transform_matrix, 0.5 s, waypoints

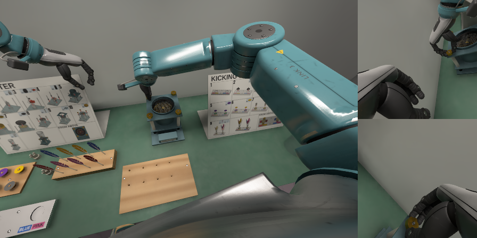R 604 -28 155, 1 0 -100, 100 -3 1, 16, tips 14 29 124, 23 61 126, 5 60 125. L 634 189 253, 0 0 -100, -59 80 0, 19, tips 15 -30 125, 21 -64 126, 4 -64 125. Base. Head -19 53. Camera 153 -24 536, 57 -20 -80, -33 -95 0
right matrix: 0.034 0.999 0.005 0.604 0.999 -0.034 -0.003 -0.028 -0.002 0.005 -1.000 0.155; gripper: 0.016; thumb: 0.014 0.029 0.124; index: 0.023 0.061 0.126; middle: 0.005 0.060 0.125
left matrix: -0.805 -0.594 0.001 0.634 -0.594 0.805 0.001 0.189 -0.001 0.000 -1.000 0.253; gripper: 0.019; thumb: 0.015 -0.030 0.125; index: 0.021 -0.064 0.126; middle: 0.004 -0.064 0.125
base: 0.000 0.000 0.000
head: -0.331 0.921

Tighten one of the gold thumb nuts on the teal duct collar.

right matrix: 0.183 0.983 0.003 0.604 0.983 -0.183 0.000 -0.027 0.000 0.003 -1.000 0.154; gripper: 0.000; thumb: 0.018 0.053 0.115; index: 0.019 0.042 0.119; middle: 0.005 0.055 0.123
left matrix: -0.805 -0.594 0.001 0.634 -0.594 0.805 -0.001 0.189 0.000 -0.002 -1.000 0.252; thumb: 0.015 -0.031 0.124; index: 0.021 -0.065 0.126
head: -0.329 0.921
